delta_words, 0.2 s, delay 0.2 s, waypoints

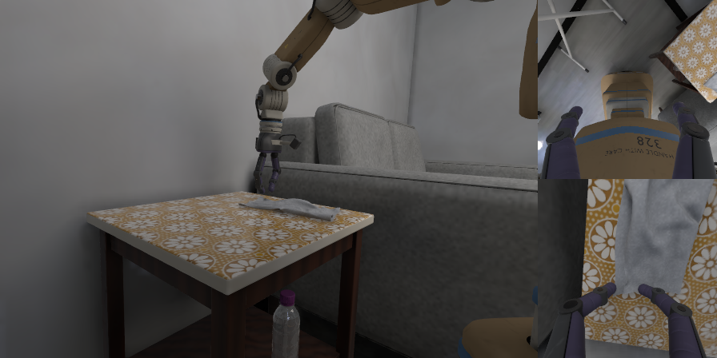R -2 112 773, -3 100 2, -50 0 -86, 31, tips 0 -24 146, 0 23 146. L 92 -268 116, 0 100 0, -9 0 100, 126, tips 0 75 146, 0 -74 147. Camera 650, 0 11 99, 100 -3 0

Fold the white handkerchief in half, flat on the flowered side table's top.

R left 1 ccw 2 close 1t500500500i500501500 L right 0 tipaway 0
